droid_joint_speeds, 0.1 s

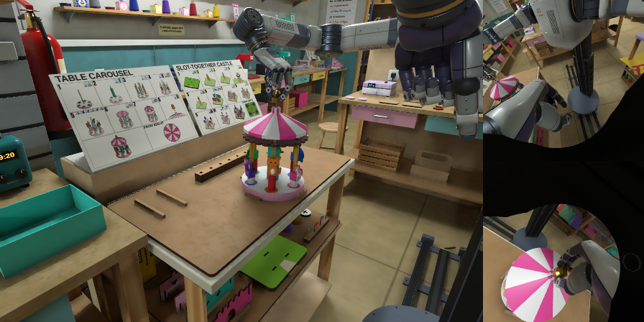R joints 79 43 -71 74 116 -109 -102, 528 -251 313, 0 0 -100, -76 65 0, 20, tips 15 27 124, 24 62 125, 6 62 125, -10 43 56, -22 42 51. L joints 97 63 -89 94 134 -110 -72, 402 319 385, -29 17 -94, 50 87 0, 6, tips 15 -32 124, 15 -62 125, 7 -43 74, -10 -40 66, -21 -39 59. Torso joints 806. Base. Camera 658 624 471, -2 -92 -39, -100 2 0

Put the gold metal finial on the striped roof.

[-0.03, -0.01, 0.00, 0.00, -0.02, 0.03, 0.00, 0.94, 0.000, 0.000, 0.000, 0.000, 0.000, 0.000, 0.000, 0.000, 0.000, 0.000, 0.000, 0.000, 0.000, 0.000, 0.000, 0.00, 0.00, 0.00, 0.00, 0.00, 0.00, 0.00, 0.94, 0.000, 0.000, 0.000, 0.000, 0.000, 0.000, 0.000, 0.000, 0.000, 0.000, 0.000, 0.000, 0.000, 0.000, 0.000, 0.000, 0.000, 0.000, 0.00]
